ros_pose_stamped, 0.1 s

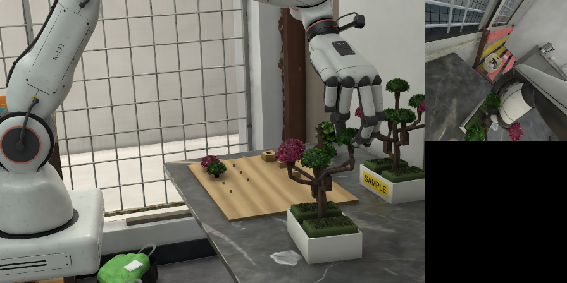R 691 -82 226, -4 1 -100, 26 -97 -2, 45, tips 22 31 176, 34 97 178, 9 97 178, -15 60 80, -31 59 72. Base. Camera 289 -1169 544, 11 96 -27, 99 -13 -6
pose: {position: {x: 0.6911, y: -0.0817, z: 0.2264}, orientation: {x: -0.991, y: -0.131, z: 0.019, w: 0.007}}
gripper: {position: 0.0447}
thumb: {thumb_x: 0.0220, thumb_y: 0.0309, thumb_z: 0.1764}
index: {index_x: 0.0338, index_y: 0.0968, index_z: 0.1775}
middle: {middle_x: 0.0091, middle_y: 0.0970, middle_z: 0.1778}
ring: {ring_x: -0.0145, ring_y: 0.0602, ring_z: 0.0799}
little: {little_x: -0.0312, little_y: 0.0595, little_z: 0.0725}
base: {forward: 0.0000, left: 0.0000, turn_left: 0.000}

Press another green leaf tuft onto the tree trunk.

pose: {position: {x: 0.6908, y: -0.0816, z: 0.2294}, orientation: {x: -0.991, y: -0.131, z: 0.019, w: 0.006}}
gripper: {position: 0.0302}
thumb: {thumb_x: 0.0226, thumb_y: 0.0458, thumb_z: 0.1735}
index: {index_x: 0.0327, index_y: 0.0895, index_z: 0.1759}
middle: {middle_x: 0.0089, middle_y: 0.0894, middle_z: 0.1755}
ring: {ring_x: -0.0148, ring_y: 0.0606, ring_z: 0.0797}
little: {little_x: -0.0304, little_y: 0.0592, little_z: 0.0726}
base: {forward: -0.0001, left: 0.0000, turn_left: 0.000}
